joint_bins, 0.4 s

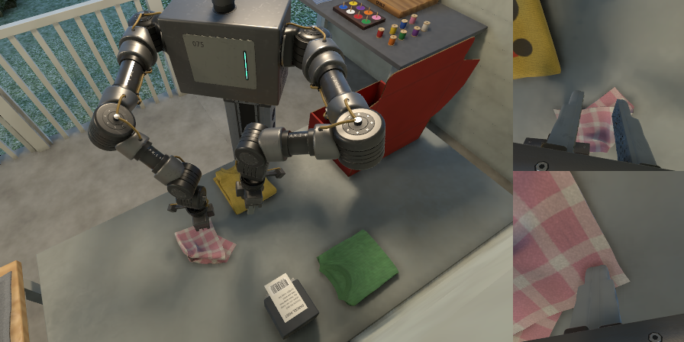R joints 87 -5 -129 83 -49 3 -116, 473 -12 795, -2 3 -100, -90 -44 1, 0. L joints 96 27 -107 123 -70 -8 116, 444 154 952, 9 -10 -99, 92 38 4, 30. Torso joints 780. Base. Camera 866 322 1777, -55 -18 -82, -25 97 -5

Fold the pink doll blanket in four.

134 128 130 134 126 129 122 37 128 128 128 129 128 128 128 69 128 128 128 128
